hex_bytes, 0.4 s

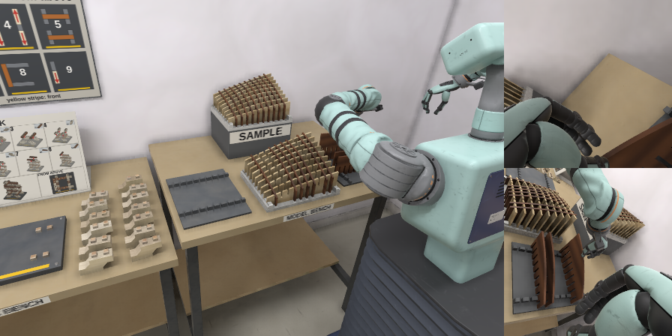R 663 390 1077, 0 100 -1, -90 0 45, 13, tips 13 26 105, 18 52 106, 3 52 106. L 391 527 1192, -2 100 4, 45 4 -89, 12, tips 13 -27 105, 18 -51 105, 3 -52 105. Base. Camera 658, 2 52 85, 100 -4 0

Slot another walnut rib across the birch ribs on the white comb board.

800800800800800800D58800800800800800800800800800803801888800800800D97800800800800800800800800800800800800
